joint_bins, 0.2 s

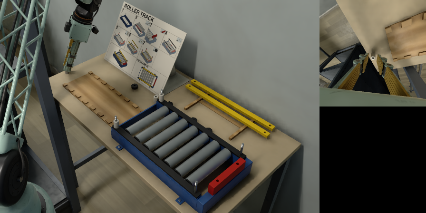R joints -39 50 86 27 56 51, 594 628 48, -35 20 -91, -50 -87 0, 36. Torso joints 55. Camera -42 -694 990, 52 55 -65, 73 -68 0

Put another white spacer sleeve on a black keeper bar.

128 130 129 129 125 126 52 128
